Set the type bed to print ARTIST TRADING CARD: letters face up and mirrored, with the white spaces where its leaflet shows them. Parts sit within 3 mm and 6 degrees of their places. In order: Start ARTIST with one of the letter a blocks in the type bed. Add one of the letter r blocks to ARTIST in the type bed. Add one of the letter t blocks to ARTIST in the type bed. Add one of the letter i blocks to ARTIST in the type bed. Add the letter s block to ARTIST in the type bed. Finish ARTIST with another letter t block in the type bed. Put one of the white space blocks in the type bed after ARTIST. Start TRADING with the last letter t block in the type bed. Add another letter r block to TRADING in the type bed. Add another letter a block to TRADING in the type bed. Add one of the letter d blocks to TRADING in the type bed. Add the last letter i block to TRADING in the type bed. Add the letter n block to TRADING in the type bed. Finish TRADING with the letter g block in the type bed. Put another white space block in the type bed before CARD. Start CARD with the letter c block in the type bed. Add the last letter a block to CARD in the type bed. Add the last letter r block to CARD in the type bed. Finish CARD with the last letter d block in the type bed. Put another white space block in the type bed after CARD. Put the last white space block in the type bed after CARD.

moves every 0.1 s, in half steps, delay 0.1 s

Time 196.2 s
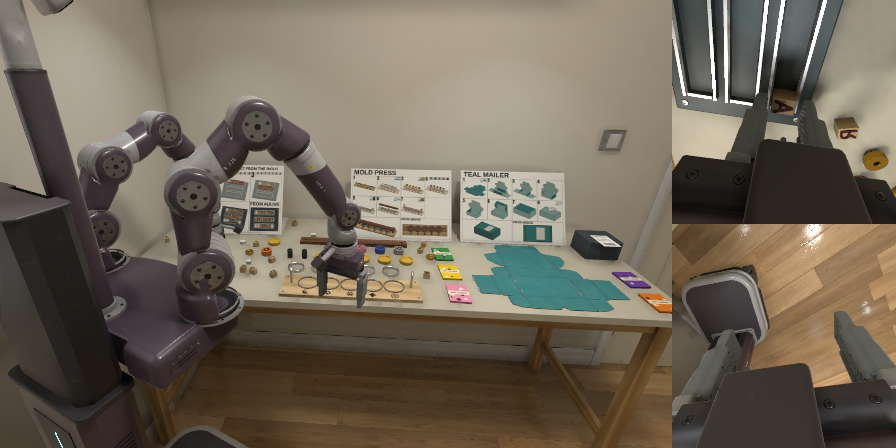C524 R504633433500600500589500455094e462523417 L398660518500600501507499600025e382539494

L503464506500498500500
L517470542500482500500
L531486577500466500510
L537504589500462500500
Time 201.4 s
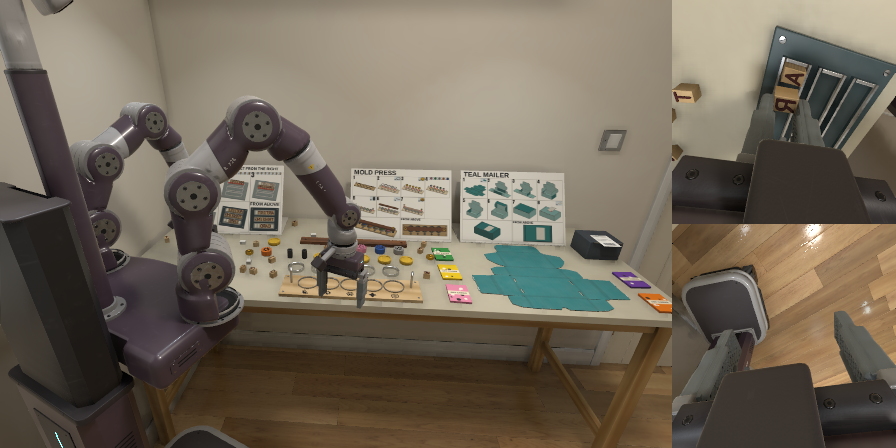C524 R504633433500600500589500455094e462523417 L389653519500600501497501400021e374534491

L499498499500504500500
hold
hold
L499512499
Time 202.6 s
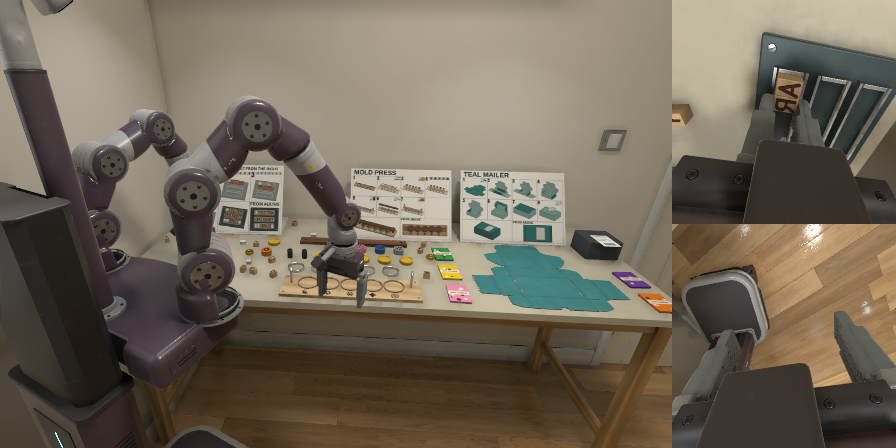C524 R504633433500600500589500455094e462523417 L390660518500600501493501400021e377538494

L500498500500500500515
L500498500500500500504
L499488499
L497470497
L493462504500498500500
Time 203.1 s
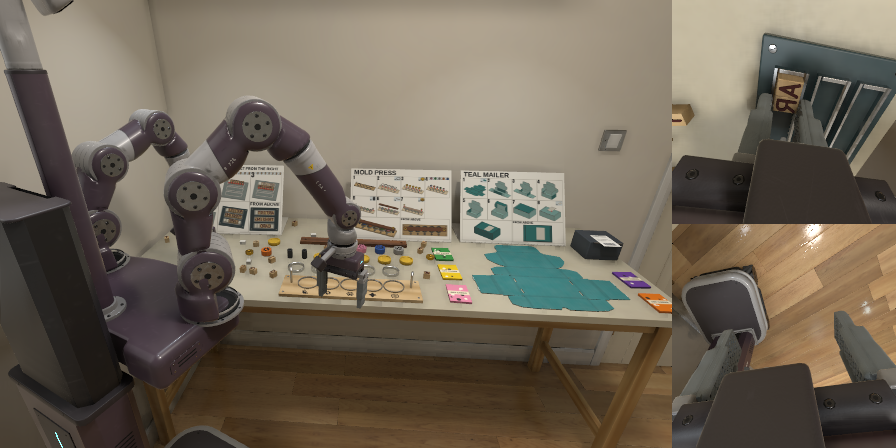C524 R504633433500600500589500455094e462523417 L390658518500600500493500400025e376536493

L484470515500492500500
L468482533500486500500
L449492553500476500500
R497498500 L433498571500470500510
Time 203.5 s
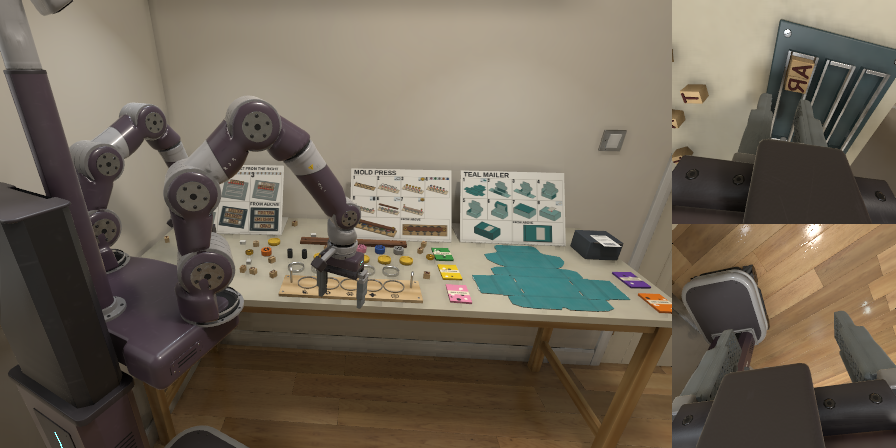C524 R504633433500600500589500455094e462523417 L385653524500600501501501400025e370534494

L424500580500466500500
L419498586501462501500
L418498588501462501500
L422504581501466501500
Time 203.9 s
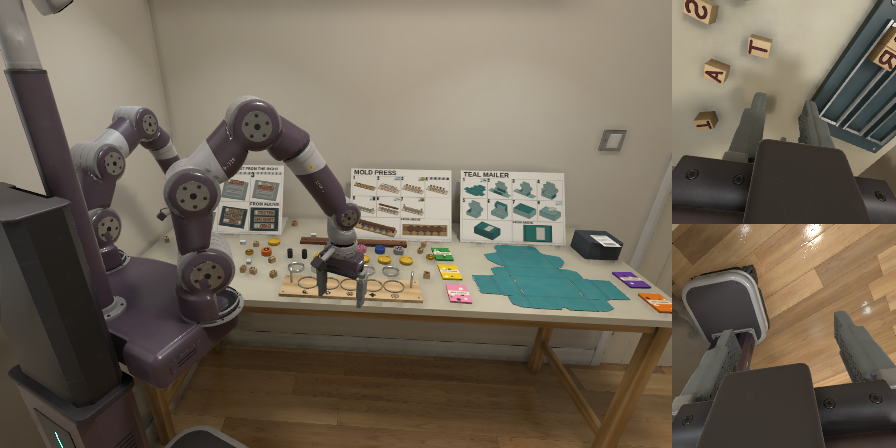C524 R504633433500600500589500455094e461523417 L369653542501600500528500404035e360539504

L430516571501468501500
L444520558501474501500
L463516537503484503500
L481508518503492503500
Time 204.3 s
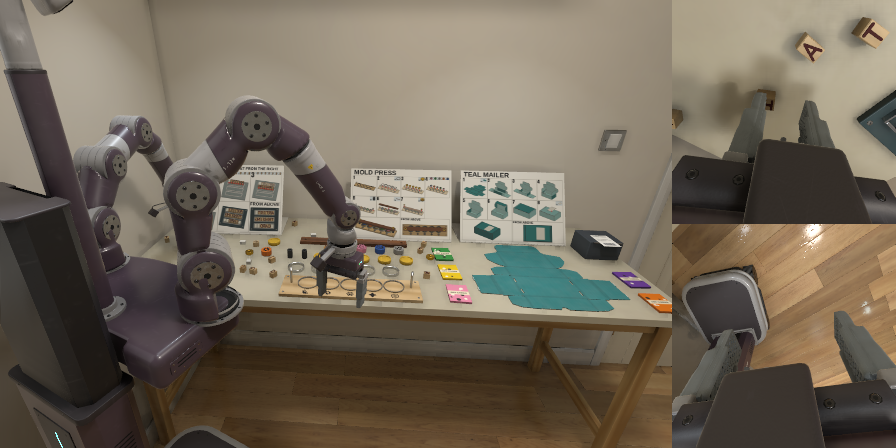C524 R504633433500600500589500455094e461523417 L355656556500600500548500412035e353546511

L494502505
hold
hold
hold
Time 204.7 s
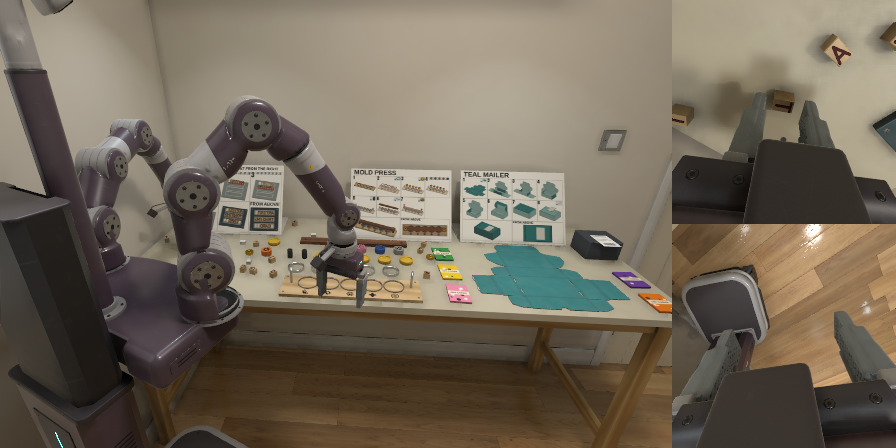C524 R504633433500600500589500455094e461523417 L354657558499600501549501413035e353547512

hold
L500498497
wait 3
L500514497500502500500
L500528497500506500500
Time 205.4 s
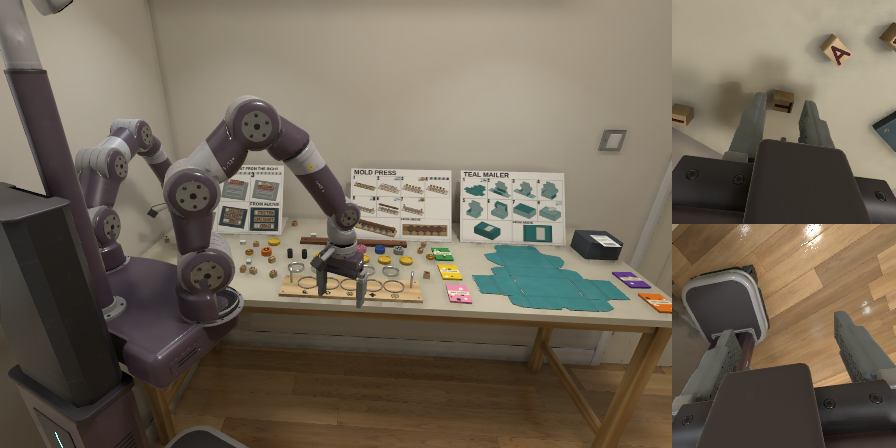C524 R504633433500600500589500455094e461523417 L354658558499600501549501413035e353547512

L499526499
L500518497
L500510497
L499506499
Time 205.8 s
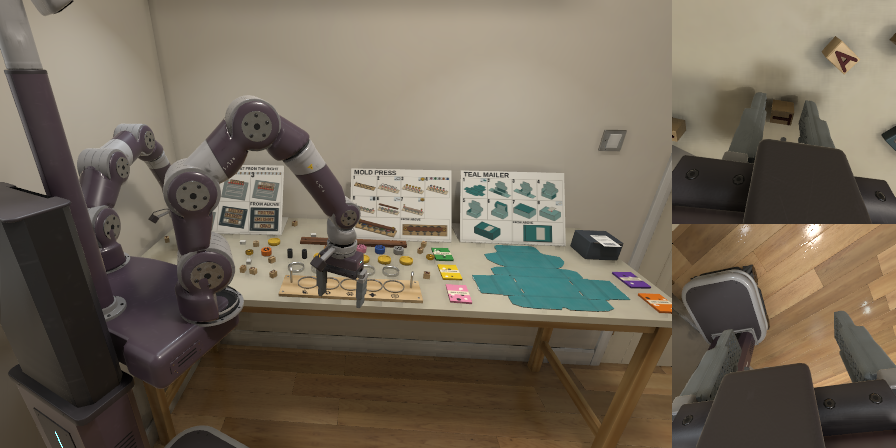C524 R504633433500600500589500455094e461523417 L354663557499600501547501412035e353551514

hold
hold
L500498500500500500483
hold
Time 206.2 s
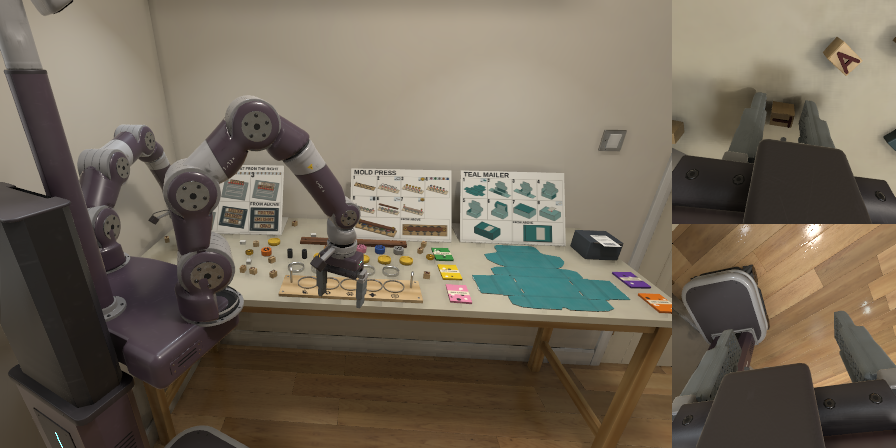C524 R504633433500600500589500455094e461523417 L354663558499600500547501412033e353551514

hold
L500498497501500499495
L500490497
L499454499
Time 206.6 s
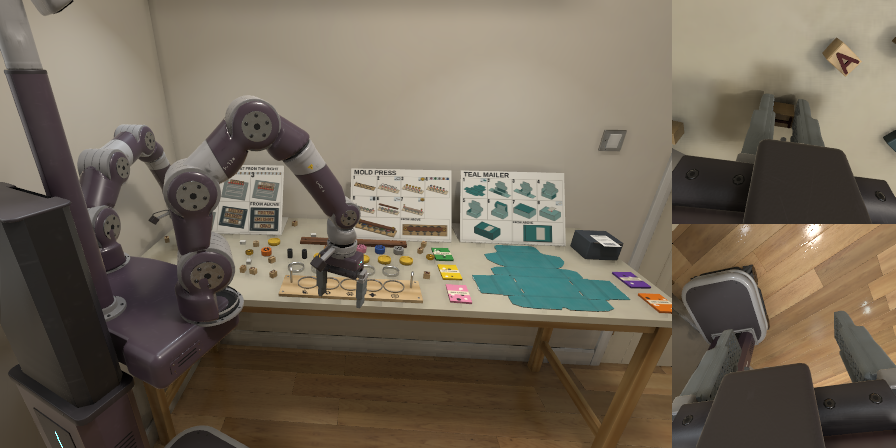C524 R504633433500600500589500455094e461523417 L354663558500600501547501412021e353550514

L499422499
L499440496
hold
hold
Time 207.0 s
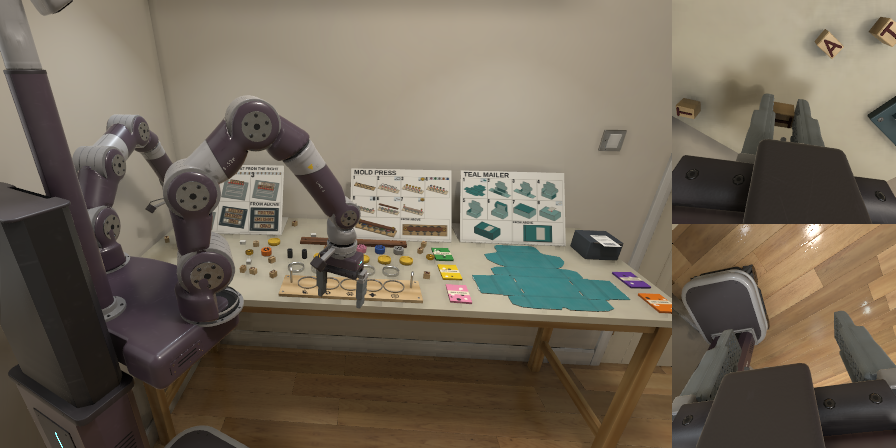C524 R504633433500600500589500455094e461523417 L354652557500600501547501412021e353543509

hold
L504488493500488500500
L512480483500474500500
L521484472500452500500
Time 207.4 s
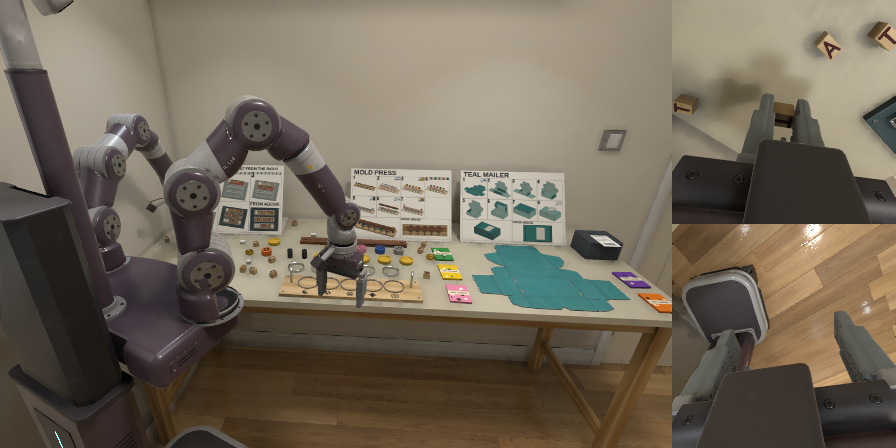C524 R504633433500600500589500455094e461523417 L355650556500600501555501417021e353542508

L528494463499432499500
L534498454499418499500
L538500450499410499500
L540498449500406500500
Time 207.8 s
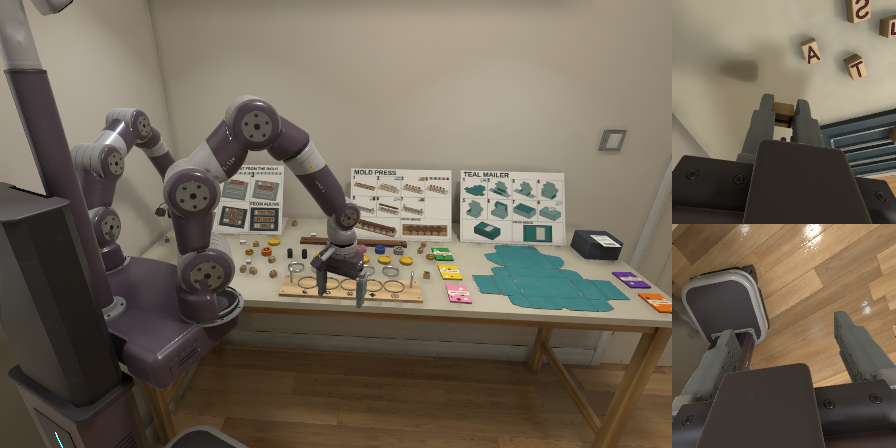C524 R504633433500600500589500455094e461523417 L362650547500600501593501463021e357538503

L538498450499406499500
L537498449499406499500
L539500448499406499500
L540500449499406499500
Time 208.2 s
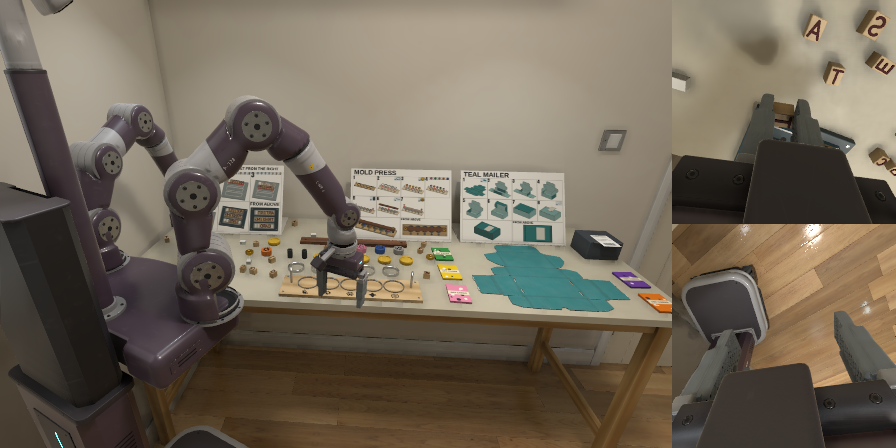C524 R504633433500600500589500455094e461523417 L371650536499600501594500534021e363534497

L537500449499406499500
L538500450499406499500
Re500502500 L538502450499408499500e526490484
L534510454500416500500e526498490
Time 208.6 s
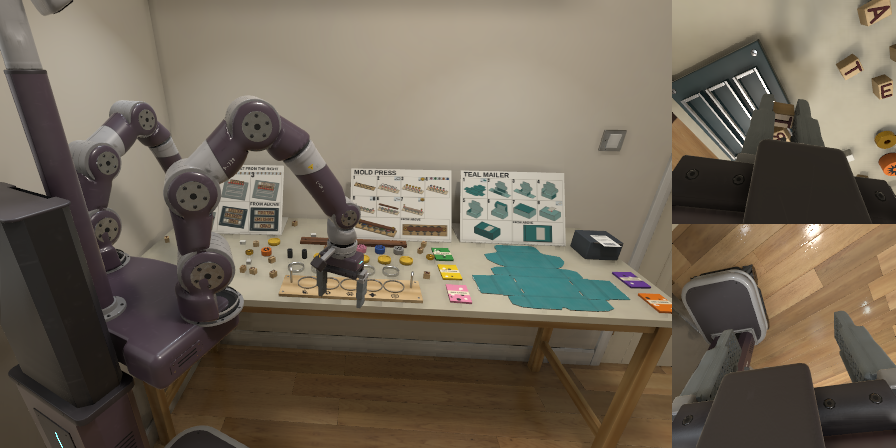C524 R504633433500600500589500455094e461523417 L380650525500600500548500588021e368532493

L530518461501426499500e523506492
L521514472500448497500e516506496
L511506482499470499500e509504497
L503502492500486500500e504502499
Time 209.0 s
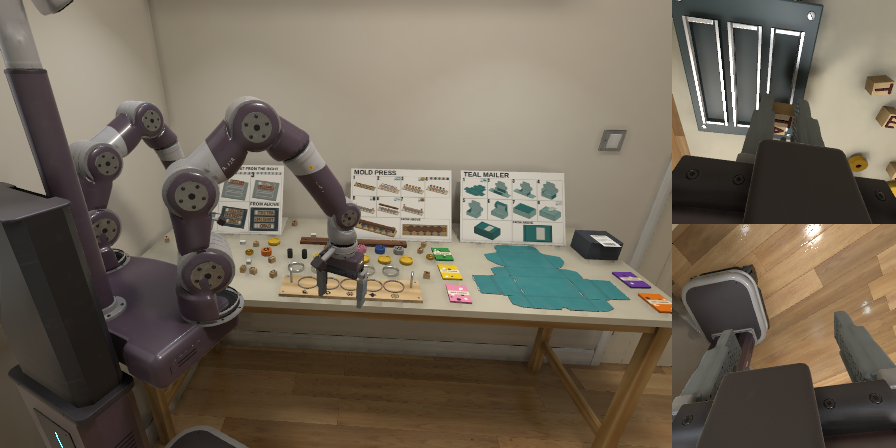C524 R504633433500600500589500455094e461523417 L385653519500600500509500600021e372533491

L500500497e501502501
Le500500503
hold
L499500499
L499512499
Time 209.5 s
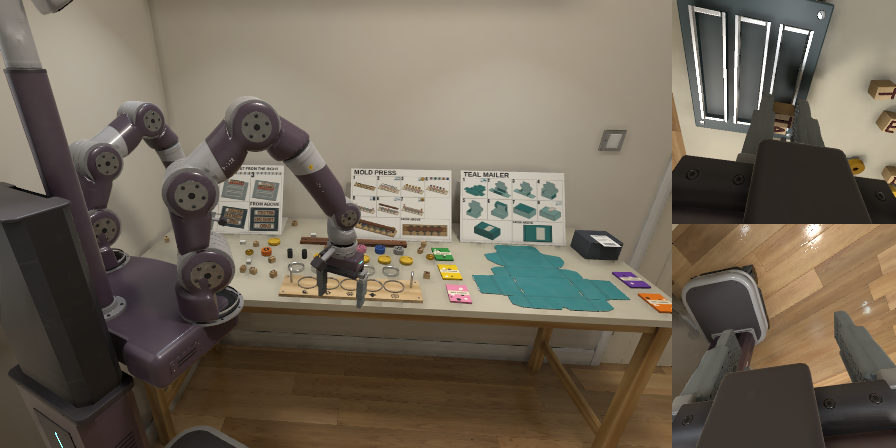C524 R504633433500600500589500455094e461523417 L386653518500600501507499600021e372533491

L499524499
L499526499
L500522500
L501514499
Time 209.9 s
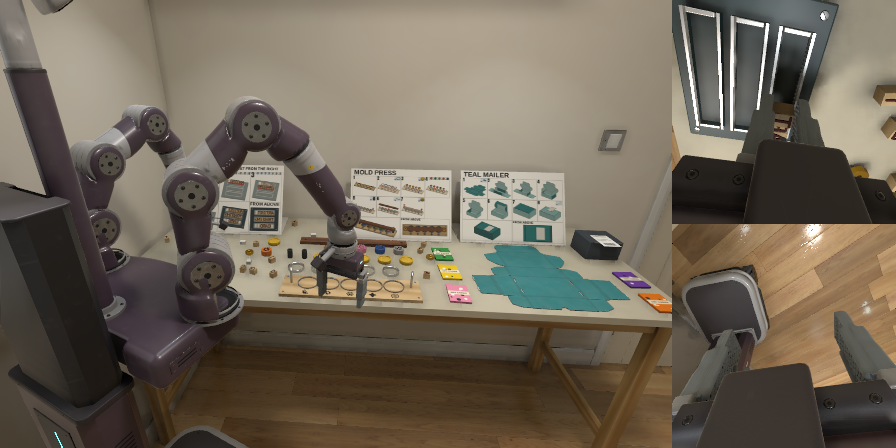C524 R504633433500600500589500455094e461523417 L386658518500600500507500600021e374537495

L504508499
hold
hold
hold
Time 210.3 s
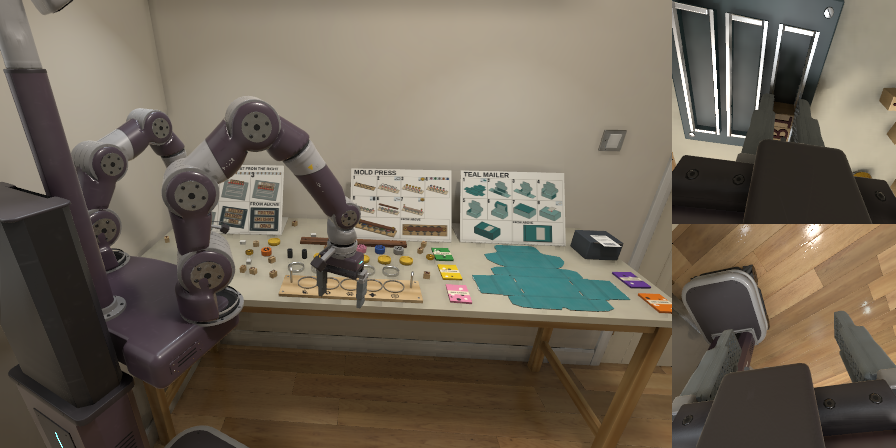C524 R504633433500600500589500455094e461523417 L386660518500600501507499600021e375538495

L500498497500500500514
L500498497500500500504
L499488499
L499470499
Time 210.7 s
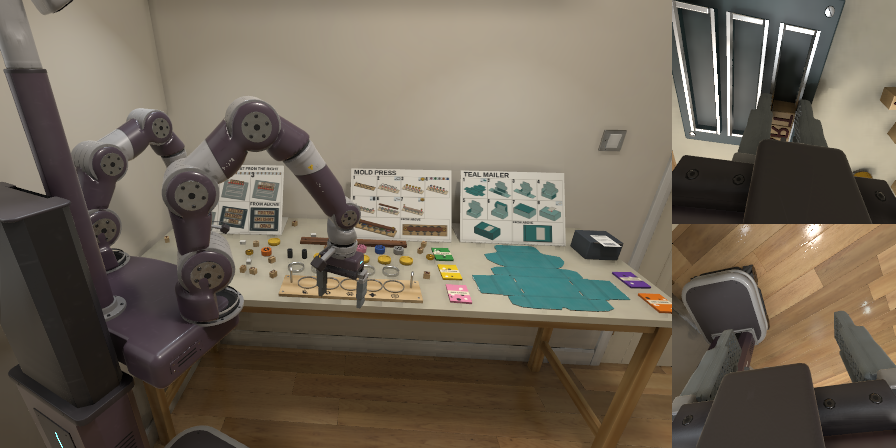C524 R504633433500600500589500455094e461523417 L387659518500600501507499600025e375537495

L507462502501502499500
L520468506500508500500
L543480517500516500500
L574492529499526499500
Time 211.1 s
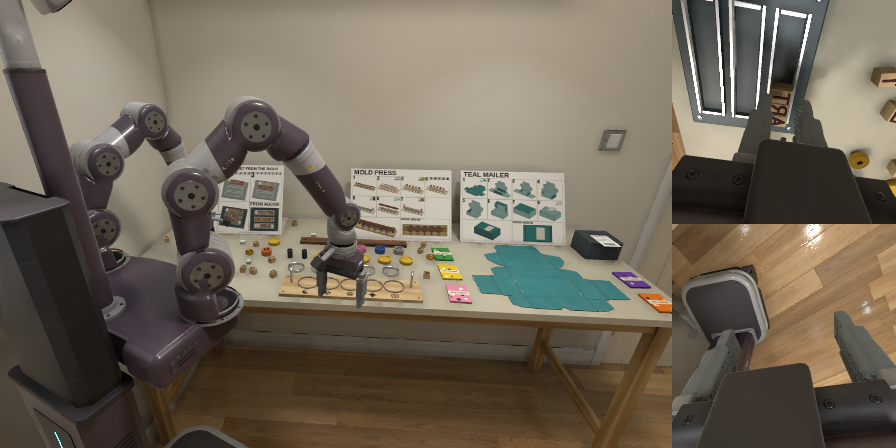C524 R504633433500600500589500455094e461523417 L392653520500600501513499599025e376534491

L596498539499534499510
L608500542500538500500
L616500545501542499500
L619498545500542497500
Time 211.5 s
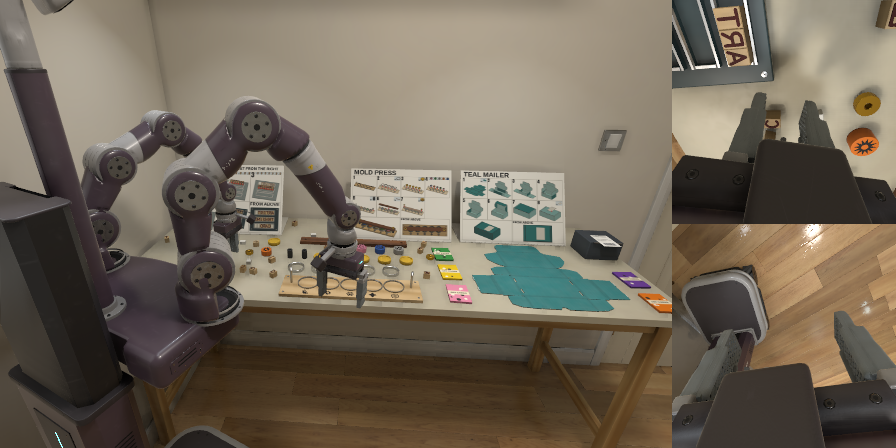C524 R504633433500600500589500455094e461523417 L415653530499600501541500591035e388542494

L610504542500540497500
L599514539501536499500
L577518529501528499500
L547516519500518497500
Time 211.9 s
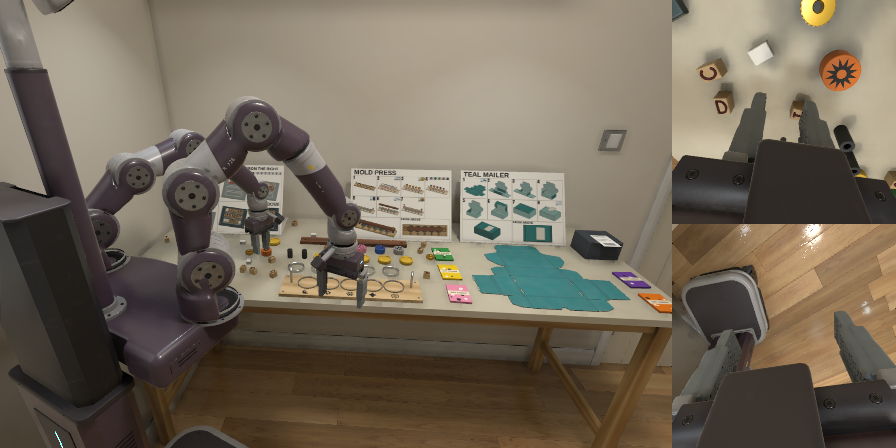C524 R504633433500600500589500455094e461523417 L437655538499600500563501577035e399555498

L524510511502510496500
L507504504
hold
hold
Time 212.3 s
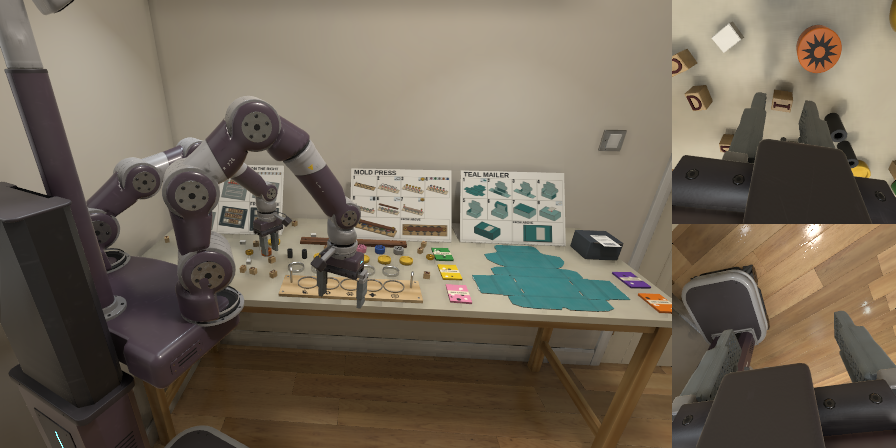C524 R504633433500600500589500455094e461523417 L440657539500600501567499574035e401558499

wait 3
L496498498
hold
L497498500
hold
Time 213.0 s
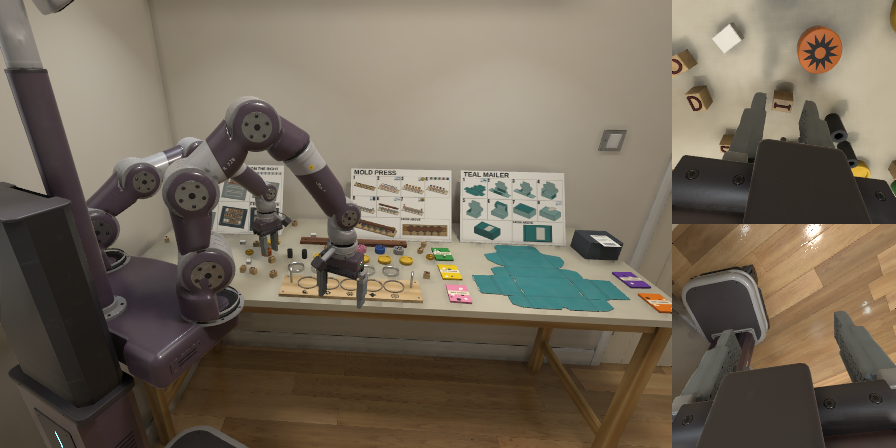C524 R504633433500600500589500455094e461523417 L440657539500600501567499575035e401558499

hold
L497514500
L497528500500498500500
L497526500
L500518500
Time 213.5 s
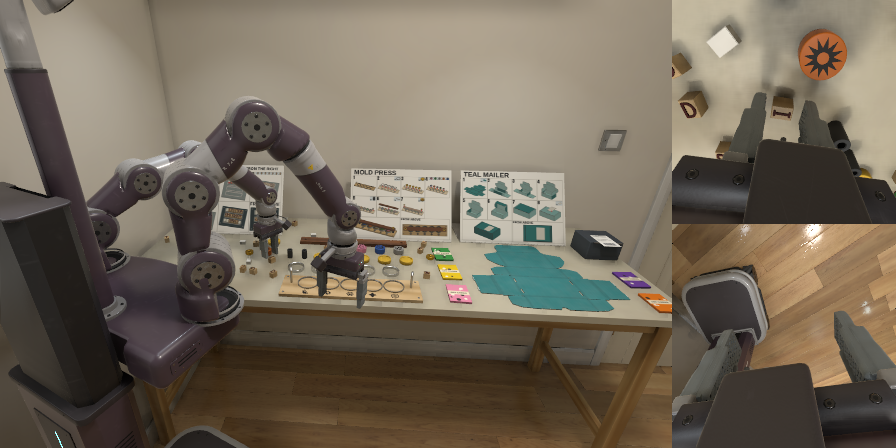C524 R504633433500600500589500455094e461523417 L440661539500600501566499575035e402561500

L499512499
hold
L497500500
L497500500500500500483
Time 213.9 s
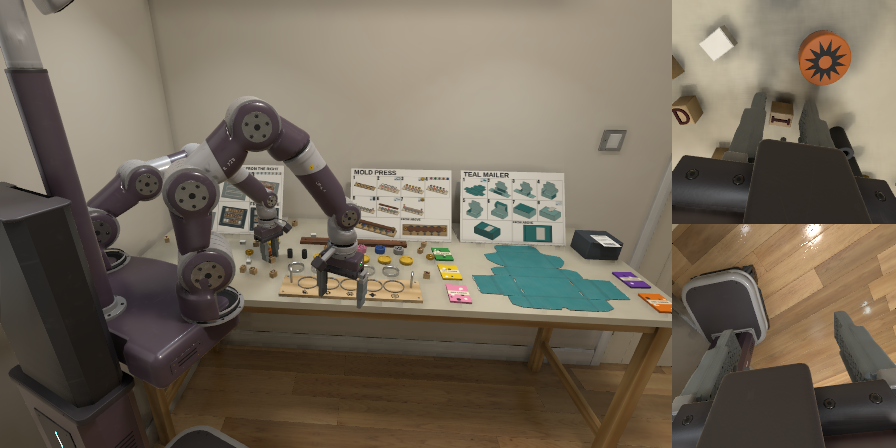C524 R504633433500600500589500455094e461523417 L440663539500600501566499575035e402562500

hold
hold
L499498499500500500496
L497490497
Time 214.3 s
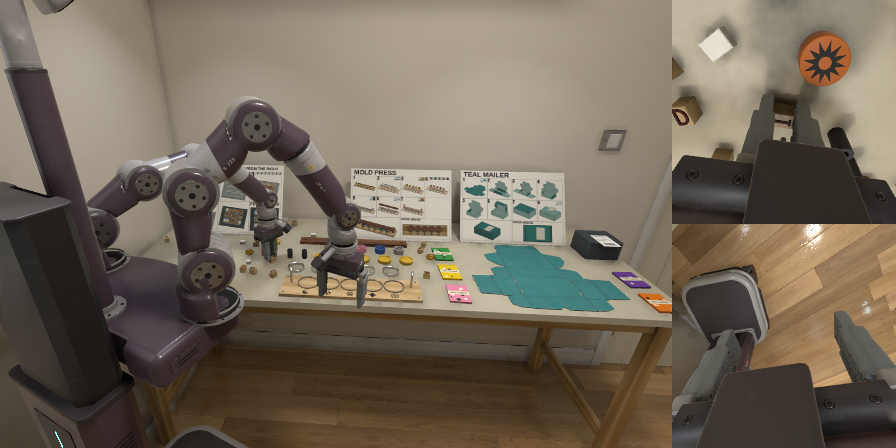C524 R504633433500600500589500455094e461523417 L440663539500600501566499575021e402562500

L497454497500500500495
L497422500
L497440500
hold
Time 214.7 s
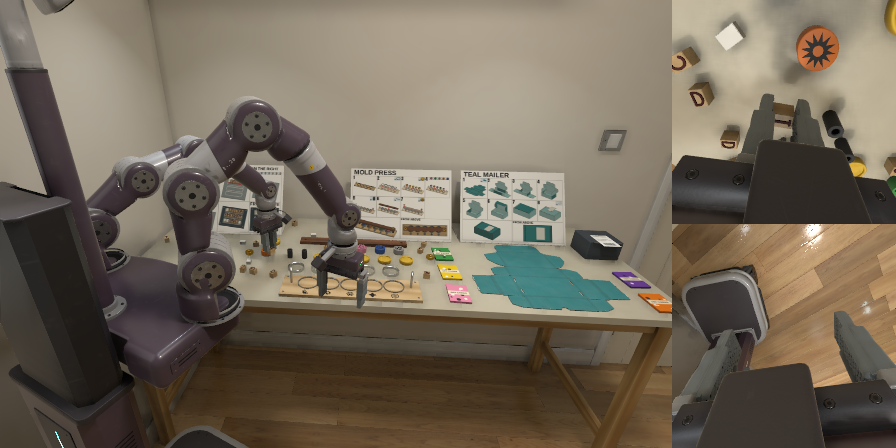C524 R504633433500600500589500455094e461523417 L440652539500600501566499575021e400555498

hold
hold
L485488495500496500500
L466480488501490499500
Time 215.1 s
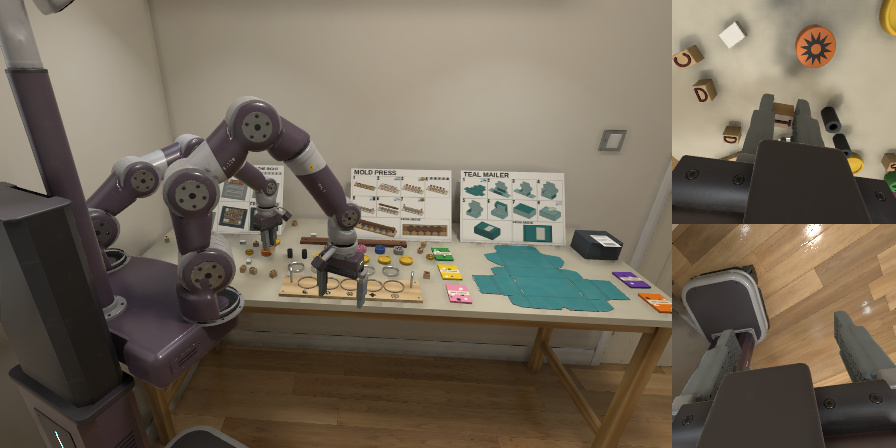C524 R504633433499600500589500455094e461523417 L439651539500600501565500576021e399554498

L444484478501482499500
L422494472499476501500
L406498467499472501500
L398498464499468501500
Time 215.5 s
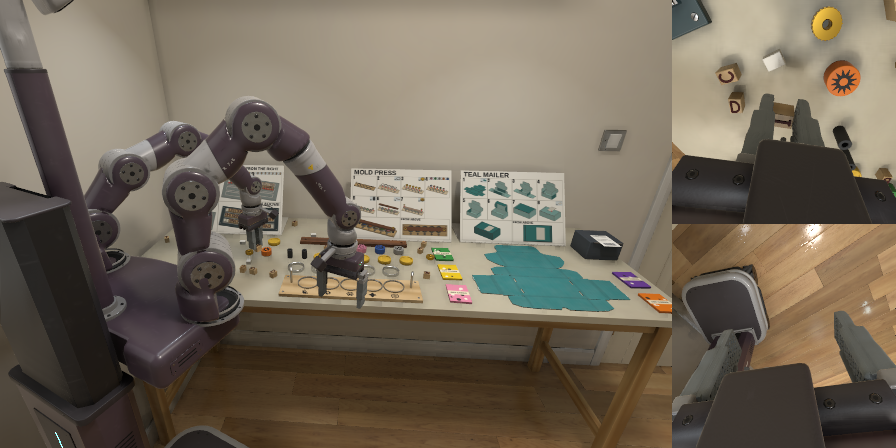C524 R504633433499600500589500455094e461523417 L424650534501600501551498586021e391543495

L392498461499466501500
L392500461499466501500
L394500463499468501500
L395500464499468501500
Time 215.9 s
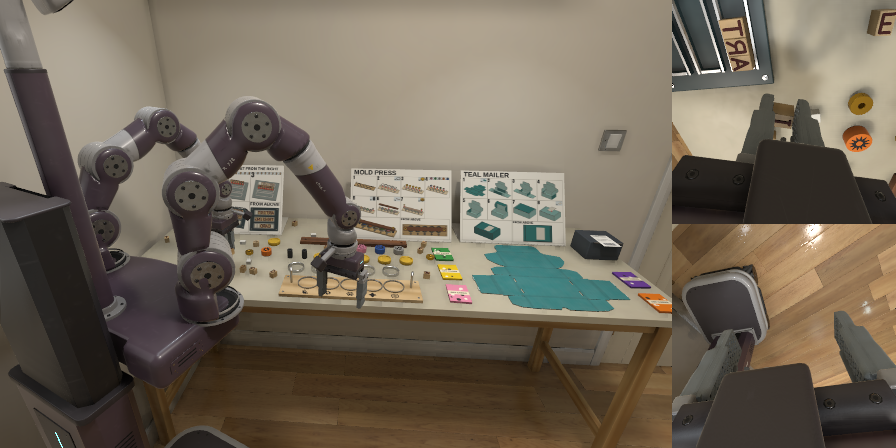C524 R504633433499600500589500455094e461523417 L401650525501600501528499596021e379535492

L402508466499470501500
L417516470500474503500
L441516478500482503500
L466512488499490501500
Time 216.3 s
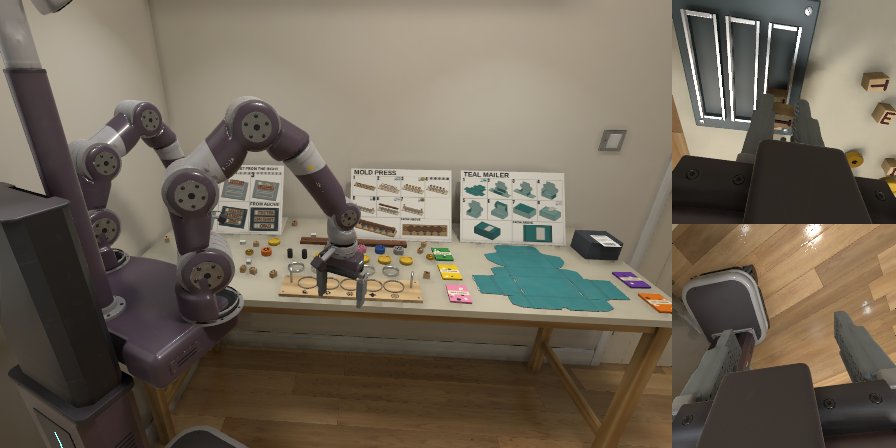C524 R504633433500600500589500455094e461523417 L383652519501600501509499600021e370532491

L483506494
L493502498501498501500
hold
hold
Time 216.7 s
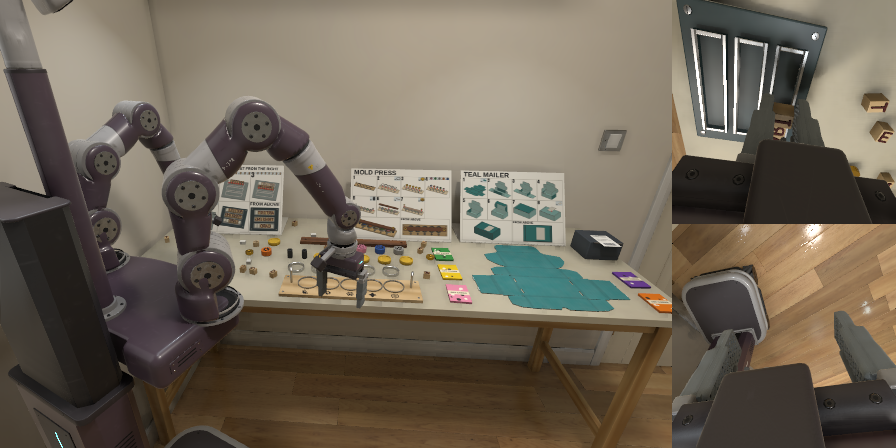C524 R504633433500600500589500455094e461523417 L381653519500600501507499600021e369533492

L499512499
L499524499
L500526500
L501522499
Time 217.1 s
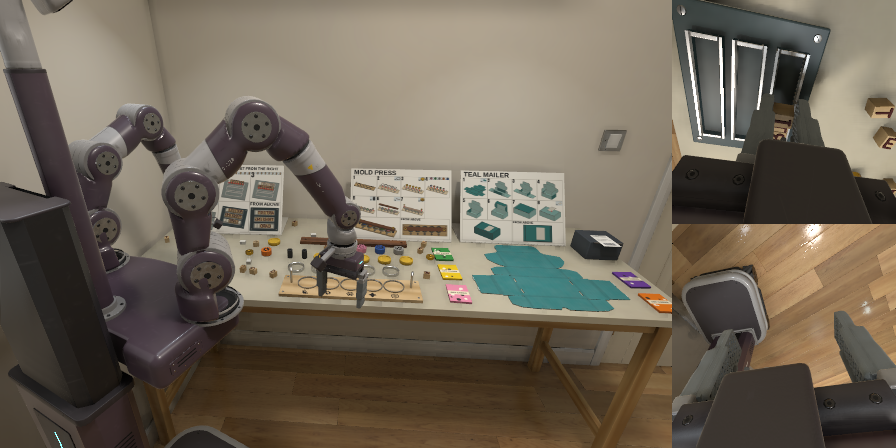C524 R504633433500600500589500455094e461523417 L381658519500600501507499600021e371536494

L503516497
L504508499
hold
hold
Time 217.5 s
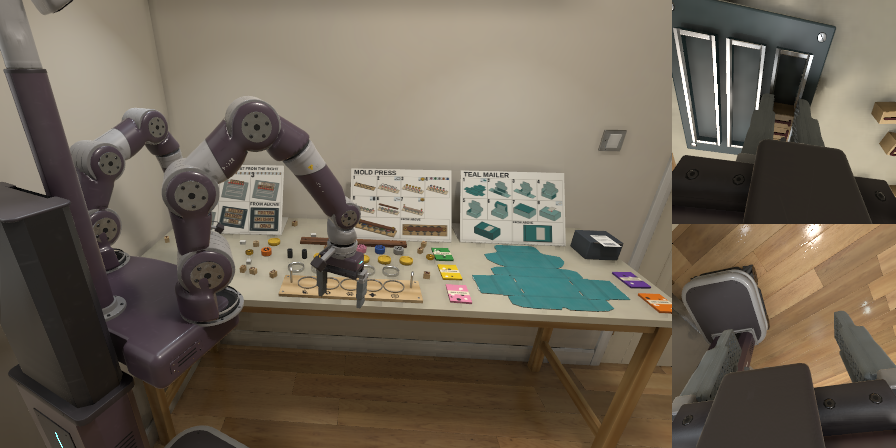C524 R504633433500600500589500455094e461523417 L382660519500600501507499600021e372538496

hold
L499500499499500499515
L499500499499500499504
L499488499
